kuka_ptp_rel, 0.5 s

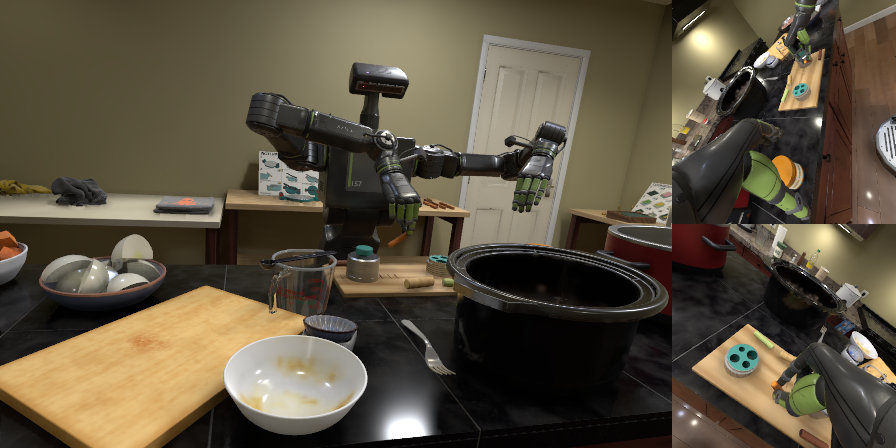R joints 111 27 -103 118 67 -70 94, 450 -8 109, -1 12 -99, 99 11 1, 0, tips 16 36 124, 16 56 126, 6 44 67, -10 42 59, -22 41 54. L joints 78 89 -55 111 114 -78 -25, 378 358 171, 0 0 -100, -64 77 0, 96, tips 15 12 123, 21 -106 124, 4 -106 125, -13 -107 122, -28 -104 102. Torso joints 472. Base. Camera 1348 -400 325, -95 23 -22, 21 97 8

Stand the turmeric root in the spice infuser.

R: PTP_REL {A1 -12.59, A2 10.08, A3 6.97, A4 -1.87, A5 -7.02, A6 24.40, A7 6.01}
R: SET_thumb({thumb_x 0.3, thumb_y 4.6, thumb_z -1.9})
R: SET_index({index_x 0.6, index_y -5.2, index_z -2.1})
R: SET_middle({middle_x 0.0, middle_y 1.1, middle_z -3.4})
R: SET_ring({ring_x 0.1, ring_y 0.9, ring_z -1.4})
R: SET_little({little_x -0.5, little_y 0.5, little_z -1.3})
L: PTP_REL {A1 -0.03, A2 0.09, A3 -0.01, A4 0.01, A5 0.10, A6 0.11, A7 0.01}
